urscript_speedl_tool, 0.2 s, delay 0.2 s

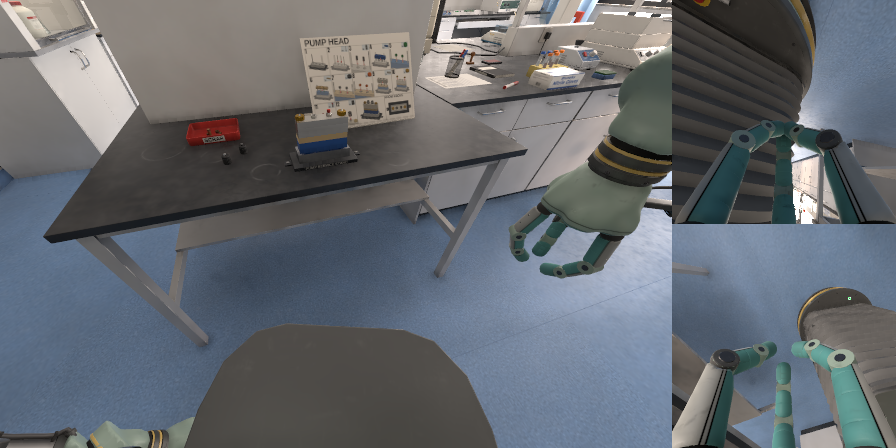R 306 295 225, 0 100 0, -68 0 -73, 21, tips 0 -18 147, 16 10 146, -16 9 147. L -245 747 37, 60 80 10, -70 45 56, 0, tips 0 7 147, 6 -3 147, -5 -3 147. Base. Head 3 45. Camera 1225, 0 71 71, 100 0 0

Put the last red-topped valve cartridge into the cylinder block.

speedl(in_tool([0.000, 0.000, 0.000, 0.00, 0.00, 0.00]), a=5) # right
rq_move(218) # right
set_thumb([0.000, 0.000, 0.000]) # right
set_index([0.000, 0.000, 0.000]) # right
set_middle([0.000, 0.000, 0.000]) # right
speedl(in_tool([0.149, -0.041, 0.059, -0.21, 0.42, 0.87]), a=5) # left
rq_move(255) # left
set_thumb([0.000, 0.000, 0.000]) # left
set_index([0.000, 0.000, 0.000]) # left
set_middle([0.000, 0.000, 0.000]) # left
set_base([0.000, 0.000, 0.00])
set_head([0.00, 0.00])
